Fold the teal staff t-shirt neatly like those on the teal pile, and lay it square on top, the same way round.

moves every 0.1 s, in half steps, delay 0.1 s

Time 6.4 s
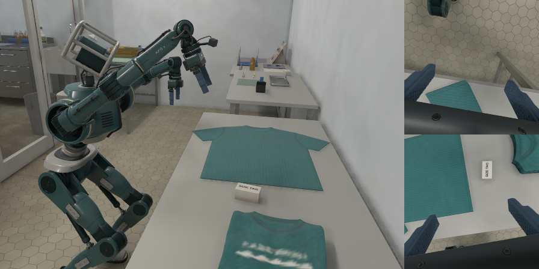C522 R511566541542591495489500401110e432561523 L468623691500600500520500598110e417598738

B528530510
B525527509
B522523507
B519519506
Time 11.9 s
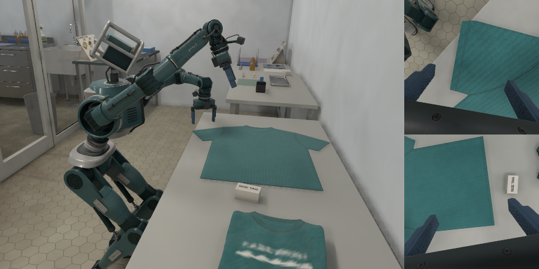C522 R532566560542591497493500400110e454561539 L505645669500600500592500540110e467595733

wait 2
R498508500500496502500
R496520499498490502495 L500500500502500500495
R492528499497484504500
R492532499497482506496 L500500500500500500496
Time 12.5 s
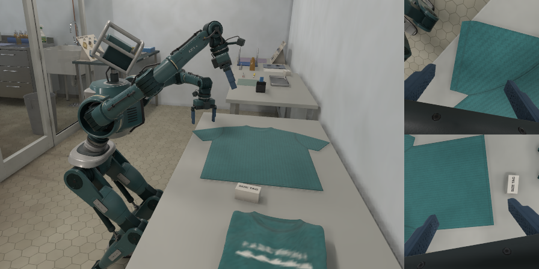C522 R532569560541591498498499400105e454563535 L505645669500600500592500540105e467595733

R490538499495480505500
R490540499495480505496 L500500500500500500496
R490542499495478505500
R490544499495476505496 L500500500500500500496
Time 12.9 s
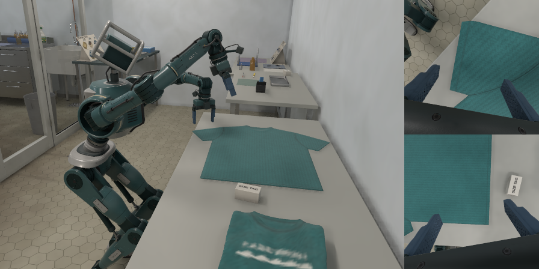C522 R530577560538593501513496401098e454568529 L505645669500600500592500540097e467595733

R488548498495474507500
R486550498495474507495 L500500500500500500496
R486552498495474507500e495522473
R486552498495472507496 L500500500500500500495
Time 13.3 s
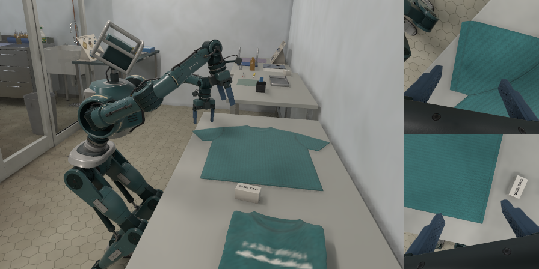C522 R527586560533594504530493405089e454573525 L505645669500600500592500540089e467595733

R486554498495470507500
R486558498495470509495 L500500500500500500496
R488556496493470509500
R486556496493470507495 L500500500500500500495
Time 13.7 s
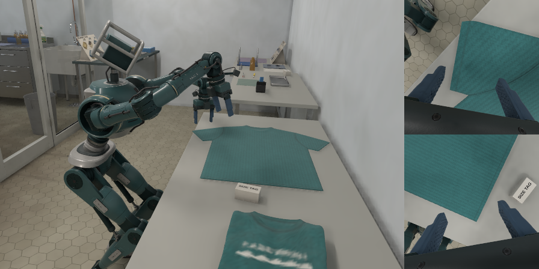C522 R524599559526596506552492415080e454580519 L505645669500600500592500540080e467595733

R484556496495470507500
R484556496495470507496 L500500500500500500496
R486556498493470507500e496522487
R486558496493470509496e495520489 L500500500500500500495
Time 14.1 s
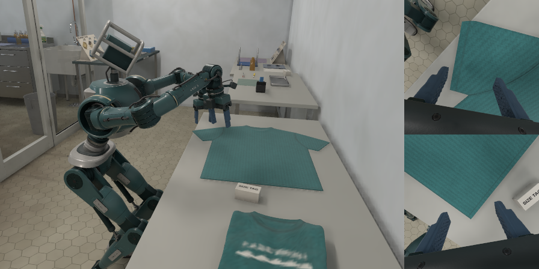C522 R521610559520598507569491428071e453585516 L505645669500600500592500540071e467595733

R484556496495472509500
R484554496495472507495 L500500500500500498496
R486550496495472507500
R488550498495472507497 L498500500500500500496
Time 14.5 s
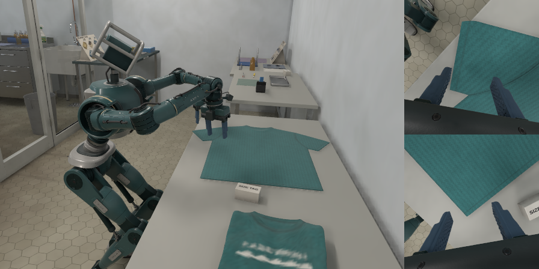C522 R518623558512599506584493447062e452592513 L505645669501600500592499540062e467596733

R488550498495474507500 L500500500
R488548496493474505496 L500500500500500500497
R491544495495476505500
R491542495495478505500 L500500500500500500497
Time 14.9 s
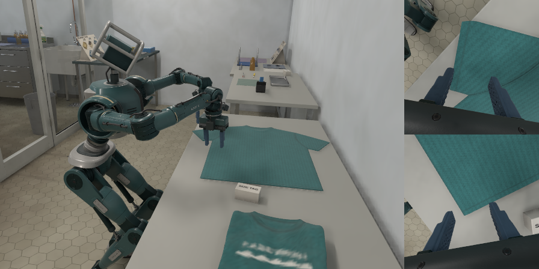C522 R515634557506600504594495465055e453596512 L505645669500600500592500540055e467596733

R490540497495480505500
R490534499495480505495e500508498
R490532497497482506500e498506498
R492528497497486504500
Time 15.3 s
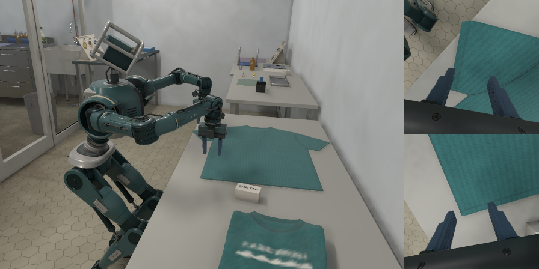C522 R513642557501600501598499480050e453599512 L505645669500600500592500540052e467595733

R496520497498490502500
R498506500 L500498500500500500503
hold
L500502500500500500497
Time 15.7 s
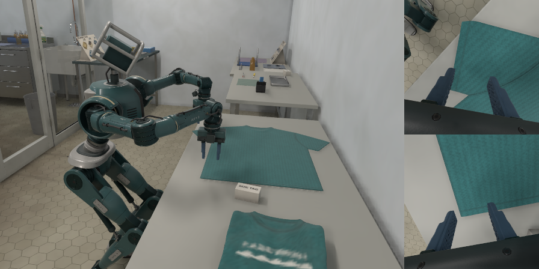C522 R512645556500600500599500486050e453600512 L505645669500600500592500540055e467596733

hold
L500500500
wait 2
R500512500 L500510500
R500526500 L500524500
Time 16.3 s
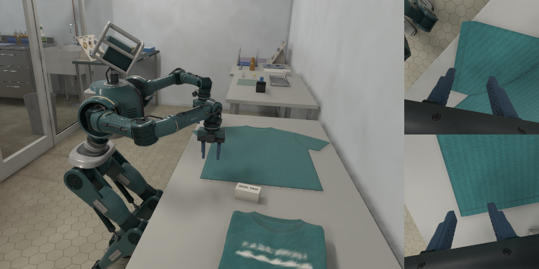C522 R512645556500600500599500486050e453600511 L505645669500600500592500540051e467596733

R500536498 L500536500
R500540498 L500538500e502506500
R500542498 L500540500
R500544498 L500540500500500500500
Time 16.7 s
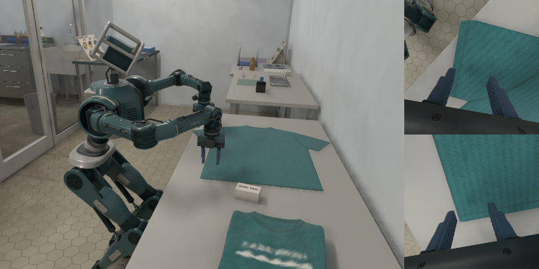C522 R513653556500600500599500486050e452603511 L505653669500600500592500540051e467598733

R500540500 L498538500
R500530500 L500528498
R500516500 L500516500
hold
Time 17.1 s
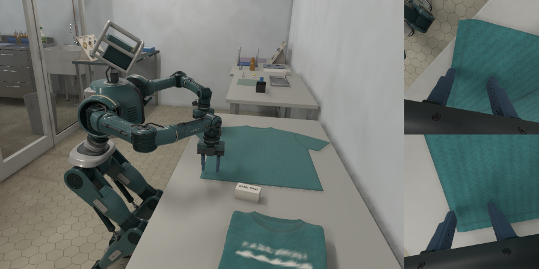C522 R512661556500600500599500486050e452606511 L505660668500600500592500540051e468601733

R500500500
R500500500
hold
R500502500 L500502500
R500506500 L500506500
R500508500 L500508500
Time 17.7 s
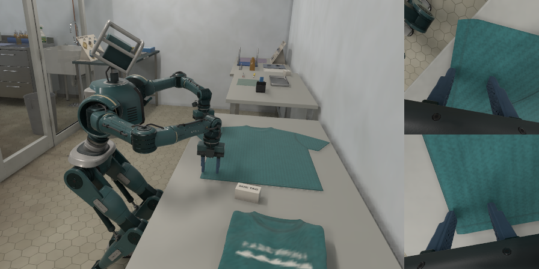C522 R513661556500600500599500486050e452607511 L505661669500600500592500540051e468601733

R500506500 L500506500
R500506500 L498506500
R500506500 L498506500
R500508500 L500506500
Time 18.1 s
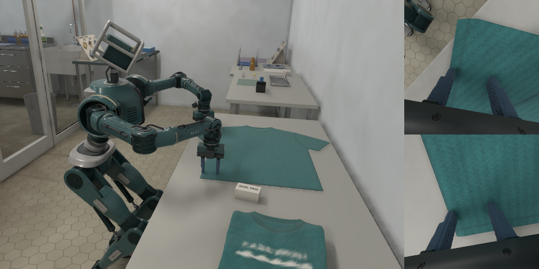C522 R513662556500600500599500486050e452607511 L505662669500600500592500540051e468601733

R500508500 L500506500
R500508500 L500508500
R500508500 L500508500
L502508500
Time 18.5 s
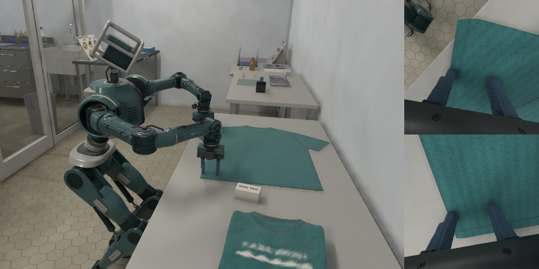C522 R513664556501600500599500486050e452608511 L505663669500600500592500540051e468602733

hold
L500508500500500502497
L500508500500500500496
hold
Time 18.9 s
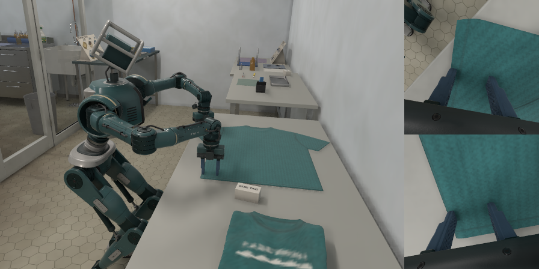C522 R513664556501600500599499486050e452608511 L505663669500600500592500540047e468602733

L500508500502500500503
hold
hold
R500508500500502502494 L500508500500500500494
hold
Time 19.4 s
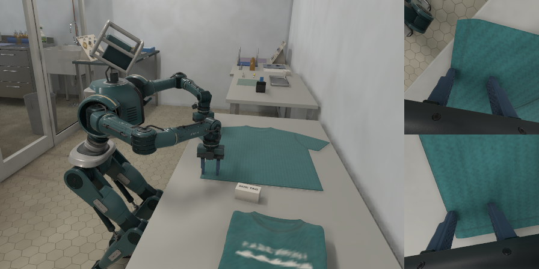C522 R513664556501600500599499485050e452608511 L505663668500600500592500540050e468602733

R500508500500500502500 L500506500
hold
R498508500500500502495 L500506502500500500495
hold
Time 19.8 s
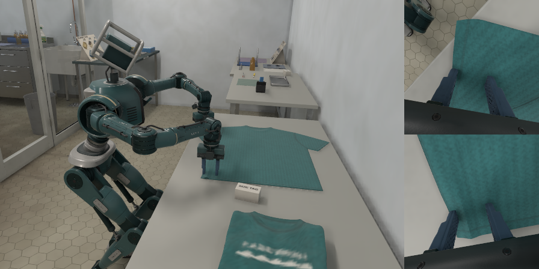C522 R513664556501600500599499485040e452608511 L505663668500600500592500540040e468602733

hold
R498506500
R498508500500500502495 L500508500500500500495
hold
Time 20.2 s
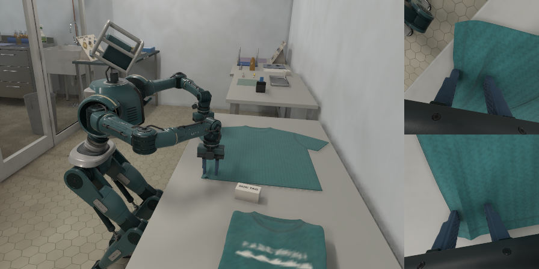C522 R513664556501600500599499485035e452608511 L505663668500600500592500540035e468602733

hold
L502506502
R498508500500500502494 L502506502502500500494
hold
L500508500
